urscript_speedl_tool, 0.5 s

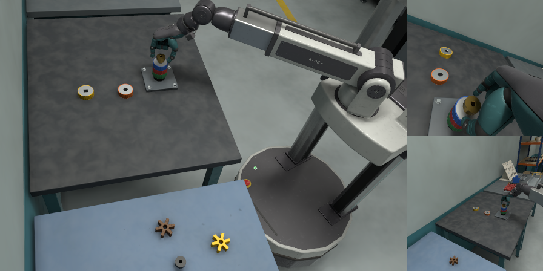R -15 904 1035, -8 98 -17, -97 -3 23, 23, tips 15 17 122, 15 77 123, 7 34 80, -8 30 73, -17 30 64. Base. Camera 1015, 12 78 61, 99 -15 0

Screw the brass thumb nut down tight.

speedl(in_tool([0.005, -0.001, 0.000, 0.14, -0.32, -0.95]), a=5)
rq_move(193)
set_thumb([0.000, 0.000, 0.000])
set_index([0.000, -0.004, 0.000])
set_middle([-0.001, 0.006, 0.016])
set_ring([-0.002, 0.004, 0.012])
set_little([-0.001, 0.001, 0.005])
set_base([0.000, 0.000, 0.000])
